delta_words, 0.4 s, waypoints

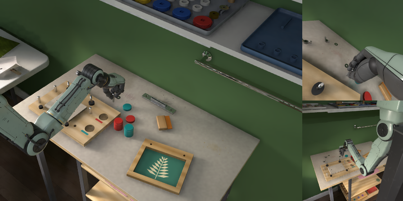R -125 1086 1165, 4 100 5, 60 -6 80, 0, tips 20 46 148, 31 63 149, 7 67 149, -14 52 67. Base. Camera 1148, 4 69 72, 100 -5 0

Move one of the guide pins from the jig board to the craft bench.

R down 14 tipaway 0t500506498i499497499m500497498r500500500 B500500500
